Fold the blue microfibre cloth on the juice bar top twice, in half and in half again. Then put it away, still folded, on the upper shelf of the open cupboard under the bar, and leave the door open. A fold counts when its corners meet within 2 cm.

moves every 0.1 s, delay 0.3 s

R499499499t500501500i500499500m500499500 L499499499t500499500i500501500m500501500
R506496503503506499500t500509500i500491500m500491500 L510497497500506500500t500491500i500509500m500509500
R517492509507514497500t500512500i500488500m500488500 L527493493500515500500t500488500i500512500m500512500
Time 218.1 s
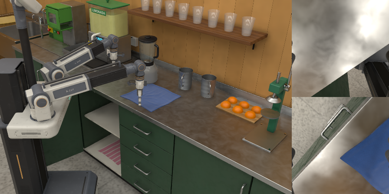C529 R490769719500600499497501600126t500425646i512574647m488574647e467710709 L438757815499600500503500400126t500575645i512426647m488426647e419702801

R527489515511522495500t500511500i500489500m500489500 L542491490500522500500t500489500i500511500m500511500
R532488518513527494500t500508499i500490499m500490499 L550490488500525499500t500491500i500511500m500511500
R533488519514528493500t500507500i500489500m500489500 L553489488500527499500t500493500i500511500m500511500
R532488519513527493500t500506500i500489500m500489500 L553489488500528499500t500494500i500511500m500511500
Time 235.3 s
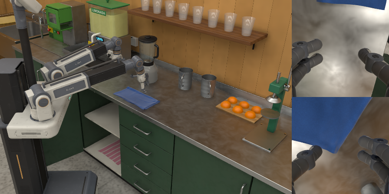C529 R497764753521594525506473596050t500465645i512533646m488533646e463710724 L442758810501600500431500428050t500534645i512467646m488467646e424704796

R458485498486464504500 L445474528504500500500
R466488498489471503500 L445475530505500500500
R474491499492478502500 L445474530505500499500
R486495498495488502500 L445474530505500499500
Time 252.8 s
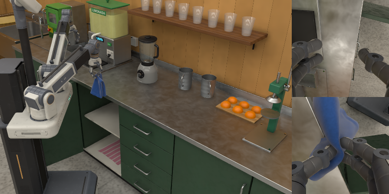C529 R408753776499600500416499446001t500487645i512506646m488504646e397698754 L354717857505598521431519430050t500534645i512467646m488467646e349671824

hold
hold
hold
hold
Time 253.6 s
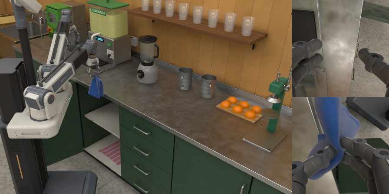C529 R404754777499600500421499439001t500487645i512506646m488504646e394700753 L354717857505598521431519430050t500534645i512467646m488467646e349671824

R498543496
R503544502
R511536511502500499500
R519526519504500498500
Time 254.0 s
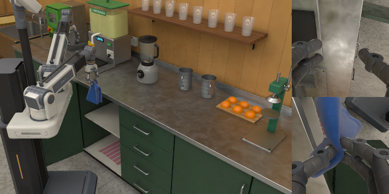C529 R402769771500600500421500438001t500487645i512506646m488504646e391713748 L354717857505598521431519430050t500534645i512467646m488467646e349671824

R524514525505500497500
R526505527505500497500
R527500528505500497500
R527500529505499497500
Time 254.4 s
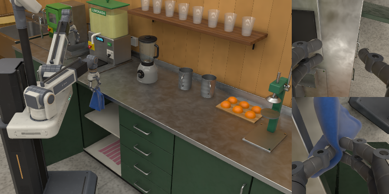C529 R406782776501600502421502438001t500487645i512506646m488504646e394722752 L354717857505598521431519430050t500534645i512467646m488467646e349671824

R527501529505499496500
R528501528506500496500
R528501528506500497500
R527501528505500497500
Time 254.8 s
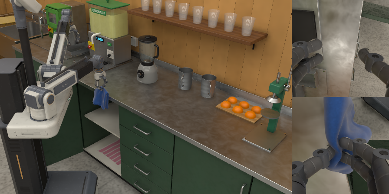C529 R419784790505599510422510438001t500487645i512506646m488504646e404724763 L354717857505598521431519430050t500534645i512467646m488467646e349671824

R527501528505500497500
R527500528505500497500
R527500527505500497500
R525501526505500497500
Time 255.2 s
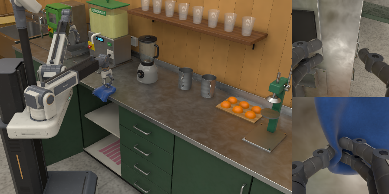C529 R431785803510598517422518440001t500487645i512506645m488504646e413725772 L354717857505598521431519430050t500534645i512467646m488467646e349671824

R519500521504500497500
R513499514503500498500
R507499506
R502499501501500499500
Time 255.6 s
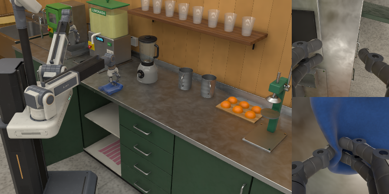C529 R442786815513597523423524441001t500487645i512506645m488504646e421727780 L354717857505598521431519430050t500534645i512467646m488467646e349671824

R500499499
hold
Lt500502500i500498500m500498500
L503504497498492497500t500510500i500489500m500490500
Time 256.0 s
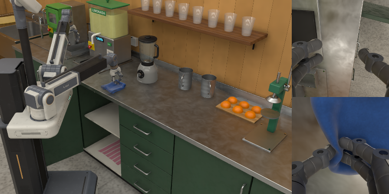C529 R444786818515596524423526442001t500487645i512506645m488504646e422727781 L354717857505598521431519430050t500534645i512467646m488467646e349671824

L507511494495479494500t500519500i500481500m500481500
L511519491491466491500t500518500i500482500m500482500
L515525489489456489500
L517528488487451489500i500495500
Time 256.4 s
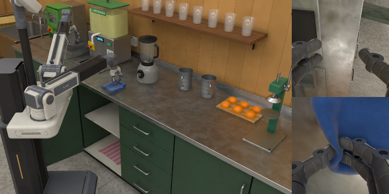C529 R444786818515596524423527442001t500487645i512506645m488504646e422727781 L355717857505598520435519427054t500536645i512465646m488465647e349671824

L517529488486449490500
L516528488485449491500
L516528488484449493500
L517528488483449495500
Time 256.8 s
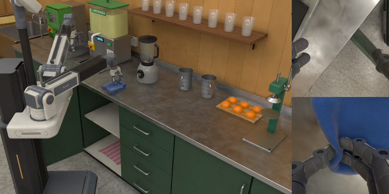C529 R444786818515596524423527442001t500487645i512506645m488504646e422727781 L361728853510599510490511401089t500554645i512448646m488448647e352679825

L517529488482450497500
L517529488481450498500
L516528488480450500500
L516528488480450502500
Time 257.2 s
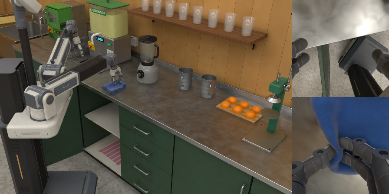C529 R444786818515596524423527442001t500487645i512506645m488504646e422727781 L369742847518598496567485428090t500554645i512447646m488447647e355693827

L517529488479451504500
L517529487478451505500
L516528488477452506500
L514525489479458507500
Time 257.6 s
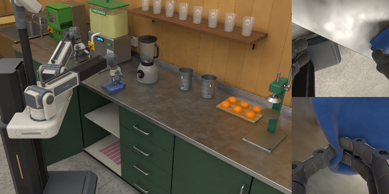C529 R444786818515596524423527442001t500487645i512506645m488504646e422727781 L376755842524595483597475497090t500554645i512447646m488447647e357705829

L512520491483466507500
L507512494489479505500
hold
L500499499500498500500
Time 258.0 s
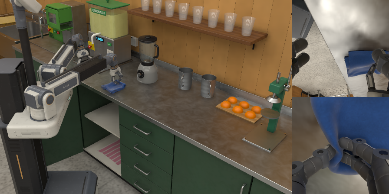C529 R444786818515596524423527442001t500487645i512506645m488504646e422727781 L383767837530591471578494562090t500554645i512447646m488447647e360716831

hold
L500499499500500500500
L504503491498502502500
L511509479496504504500
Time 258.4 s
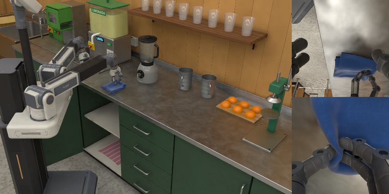C529 R444786818515596524423527442001t500487645i512506645m488504646e422727781 L384769837532590470569500572090t500554645i512447646m488447647e360717831

L516514469494506505500
L519517465493507506500
L519518465493507506500
L518517466494506506500
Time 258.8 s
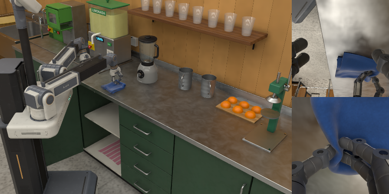C529 R444786818515596524423527442001t500487645i512506645m488504646e422727781 L387771833528590466571504570090t500554645i512447646m488447647e363719829

L514514472495505505500
L511511480495504504500
L508508487497503502500
L505507491499501501500
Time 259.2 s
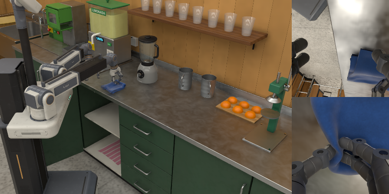C529 R444786818515596524423527442001t500487645i512506645m488504646e422727781 L395780816515588454577518561090t500554645i512447646m488447647e377727821

L504506493
L504507494
L504507495
L503507496
